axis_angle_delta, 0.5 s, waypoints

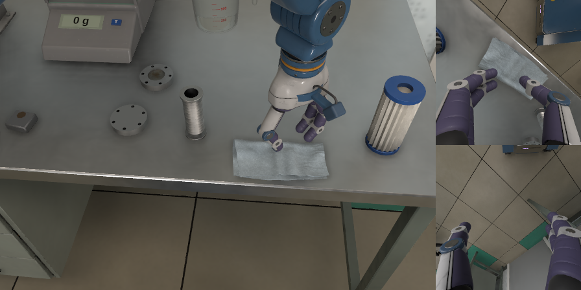R 659 -225 92, 0 0 -100, 0 100 0, 126, tips 0 -75 146, 12 74 147, -12 74 147. L 605 244 60, 1 -1 -100, -99 16 -1, 37, tips 0 27 145, 12 -26 146, -12 -27 146. Camera 252 -32 565, 38 52 -77, 78 -63 -4

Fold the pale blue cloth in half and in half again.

right position: 0.0 0.0 0.0; rotation: 0.00 -1.00 0.01 0.1
left position: -1.4 0.8 -0.4; rotation: 0.00 0.01 -1.00 31.5; gripper: 3.7; thumb: 0.0 0.0 0.0; index: 0.0 0.0 0.0; middle: 0.0 0.1 0.0
